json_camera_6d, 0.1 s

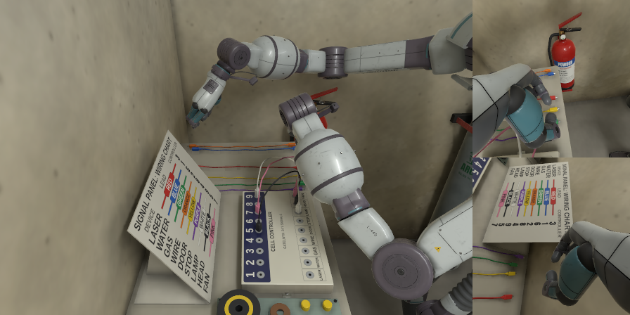R -128 -118 1099, -37 60 71, -48 54 -70, 8, tips 24 38 133, 26 79 135, 9 54 93. L 248 -16 1088, 39 77 51, 19 47 -86, 8, tips 24 -38 133, 26 -79 136, 9 -54 93. Base. Camera 761, -3 -83 -56
{"right": {"position": [-0.128, -0.118, 1.099], "rotation": [0.798, 0.597, -0.087, -0.477, 0.536, -0.697], "gripper": 0.008, "thumb": [0.024, 0.038, 0.133], "index": [0.026, 0.079, 0.135], "middle": [0.009, 0.054, 0.093]}, "left": {"position": [0.248, -0.016, 1.088], "rotation": [0.902, -0.431, -0.037, 0.190, 0.473, -0.860], "gripper": 0.008, "thumb": [0.024, -0.038, 0.133], "index": [0.026, -0.079, 0.136], "middle": [0.009, -0.054, 0.093]}, "base": [0.000, 0.000, 0.000]}

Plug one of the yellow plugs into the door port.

{"right": {"position": [-0.136, -0.121, 1.104], "rotation": [0.740, 0.669, -0.074, -0.532, 0.513, -0.674], "gripper": 0.009, "thumb": [0.024, 0.038, 0.133], "index": [0.026, 0.079, 0.135], "middle": [0.009, 0.054, 0.093]}, "left": {"position": [0.240, -0.012, 1.131], "rotation": [0.847, -0.496, -0.190, 0.124, 0.532, -0.838], "gripper": 0.009, "thumb": [0.025, -0.037, 0.134], "index": [0.027, -0.079, 0.135], "middle": [0.009, -0.054, 0.093]}, "base": [0.000, 0.000, 0.000]}
